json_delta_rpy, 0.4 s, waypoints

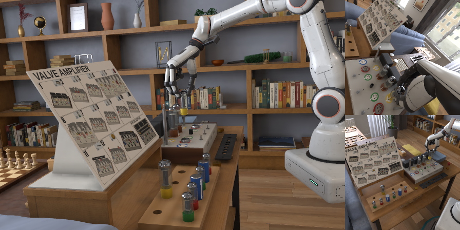R 510 -346 988, 0 1 -100, 98 21 0, 23, tips 21 42 176, 34 87 178, 9 86 177, -14 61 79, -31 60 72. Base. Camera 700 1028 1178, -10 -97 -20, -99 12 -6

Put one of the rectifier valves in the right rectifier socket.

{"arm": {"position": {"x": 14.7, "y": -12.5, "z": -39.2}, "rotation": {"roll": -0.6, "pitch": -0.3, "yaw": 0.0}, "grip": 0.06, "thumb": {"thumb_x": 3.0, "thumb_y": 29.0, "thumb_z": -10.0}, "index": {"index_x": -3.0, "index_y": -16.0, "index_z": -5.2}, "middle": {"middle_x": -0.7, "middle_y": -12.5, "middle_z": -5.8}, "ring": {"ring_x": -0.2, "ring_y": 0.4, "ring_z": -0.3}, "little": {"little_x": 0.5, "little_y": -0.1, "little_z": 0.0}}}
